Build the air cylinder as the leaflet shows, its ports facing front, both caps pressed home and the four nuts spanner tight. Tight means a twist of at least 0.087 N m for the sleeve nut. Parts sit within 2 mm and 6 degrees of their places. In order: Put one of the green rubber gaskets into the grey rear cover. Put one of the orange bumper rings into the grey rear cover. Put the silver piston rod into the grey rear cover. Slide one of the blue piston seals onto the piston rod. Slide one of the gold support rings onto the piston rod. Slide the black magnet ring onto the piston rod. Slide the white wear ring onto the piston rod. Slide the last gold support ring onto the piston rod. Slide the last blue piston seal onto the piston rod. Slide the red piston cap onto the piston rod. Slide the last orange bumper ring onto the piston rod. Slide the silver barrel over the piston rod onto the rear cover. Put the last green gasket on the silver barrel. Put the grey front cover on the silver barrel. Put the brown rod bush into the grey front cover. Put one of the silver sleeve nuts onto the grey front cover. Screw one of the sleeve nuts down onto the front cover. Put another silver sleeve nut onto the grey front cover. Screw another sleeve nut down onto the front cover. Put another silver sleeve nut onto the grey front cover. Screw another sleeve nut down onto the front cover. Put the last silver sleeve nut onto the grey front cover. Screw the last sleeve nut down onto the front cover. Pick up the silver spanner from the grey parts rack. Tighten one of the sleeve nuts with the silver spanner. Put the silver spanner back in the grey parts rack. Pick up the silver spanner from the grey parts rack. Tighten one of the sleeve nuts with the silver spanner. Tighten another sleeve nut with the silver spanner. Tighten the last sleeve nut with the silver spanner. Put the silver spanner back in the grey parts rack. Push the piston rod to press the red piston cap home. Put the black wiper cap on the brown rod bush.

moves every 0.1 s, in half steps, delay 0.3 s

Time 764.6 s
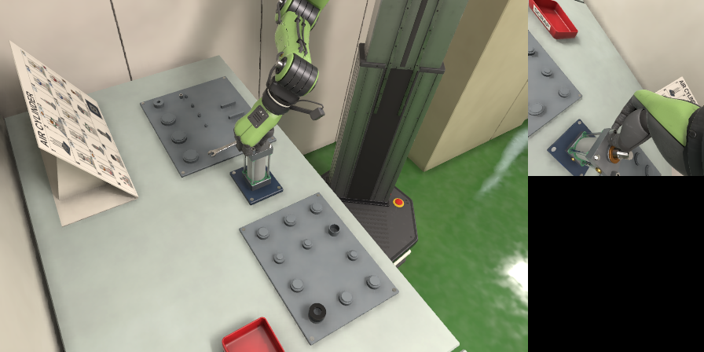C551 R498682414495595531420515441000t516537624i516558625m507544572r490540563e523638488

R499500501498532496500
R499500501498534496500m500500497r500501497
R499498501497534497500
R499500501497534497500m500500497r500501498
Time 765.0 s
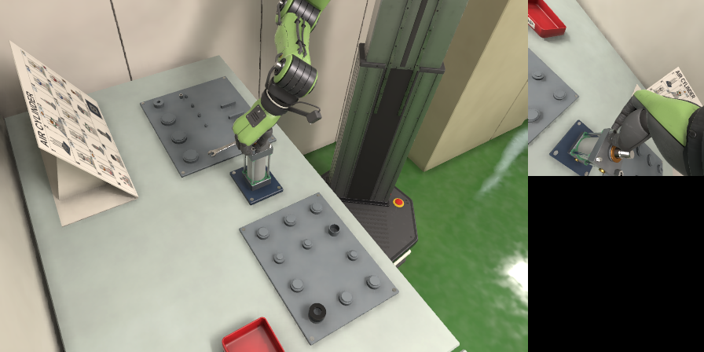C551 R498682414501595530413516453000t516537624i516558625m507544568r490540560e524638486

R500500503499534499500
R501498501499534499500
R500498500499532499500m500501498r500502499
R500500500500534500500
